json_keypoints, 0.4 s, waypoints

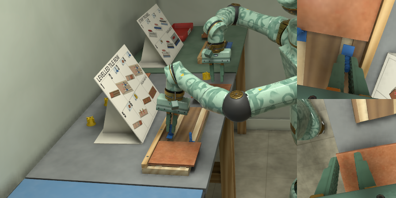R 399 -230 136, 0 0 -100, 97 -26 0, 26. L 607 47 67, 17 -4 -99, 95 -26 17, 8. Base. Camera 614 1533 799, 4 -92 -38, -99 0 -10
{"right": {"points": [398.9, -230.2, 255.6, 377.2, -224.1, 135.5, 421.7, -235.9, 135.7]}, "left": {"points": [586.7, 51.7, 185.5, 620.1, 43.0, 69.6, 593.3, 50.2, 64.8]}, "base": [0.0, 0.0, 0.000]}

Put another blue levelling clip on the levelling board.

{"right": {"points": [399.1, -230.1, 255.5, 377.3, -224.0, 135.4, 421.9, -235.9, 135.5]}, "left": {"points": [591.5, 51.9, 174.4, 615.1, 46.1, 56.4, 596.0, 51.2, 54.0]}}
